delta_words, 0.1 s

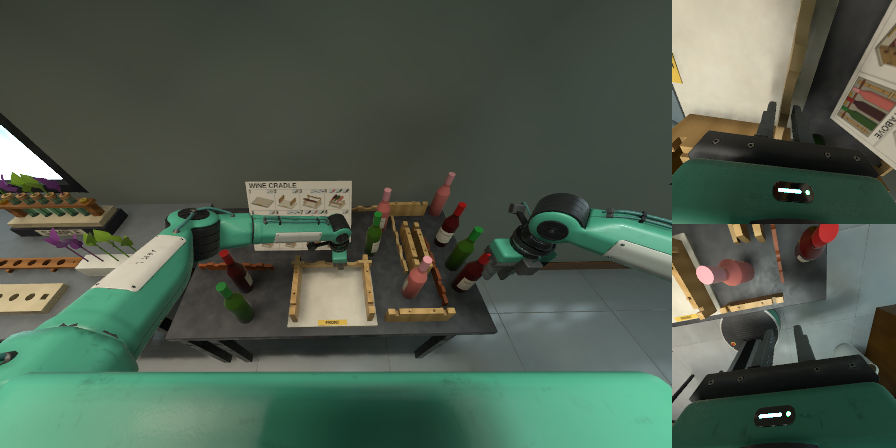R 395 507 267, 0 100 0, 100 0 2, 29. L 17 739 436, 6 100 0, -2 0 100, 23. Base. Head 0 49. Camera 827, 0 76 65, 100 0 0

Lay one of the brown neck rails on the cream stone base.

R right 0 L up 11 tipaway 0 B500500500 E501501
